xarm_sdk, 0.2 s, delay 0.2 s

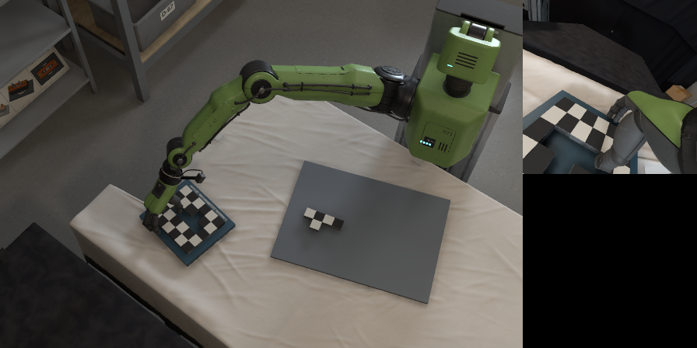R 538 -610 35, 4 11 -99, 93 -37 0, 69, tips 15 5 124, 24 89 126, 6 89 125, -10 40 66. Base. Camera 1220 29 1753, -46 -23 -86, -42 91 -1
arm.set_servo_cartesian([538.2, -609.5, 34.6, 179.9, -6.7, 68.6])
arm.set_gripper_position(612)
arm.move_thumb(14.8, 4.6, 124.3)
arm.move_index(24.2, 88.8, 125.6)
arm.move_middle(6.0, 88.7, 125.3)
arm.move_ring(-9.8, 40.2, 66.0)
base.move(0.0, 0.0, 0.0)

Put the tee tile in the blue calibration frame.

arm.set_servo_cartesian([551.2, -576.2, 35.2, 178.0, -8.5, 69.7])
arm.set_gripper_position(610)
arm.move_thumb(15.0, 4.9, 124.3)
arm.move_index(24.1, 89.0, 125.6)
arm.move_middle(6.0, 88.9, 125.4)
arm.move_ring(-9.8, 40.9, 65.2)
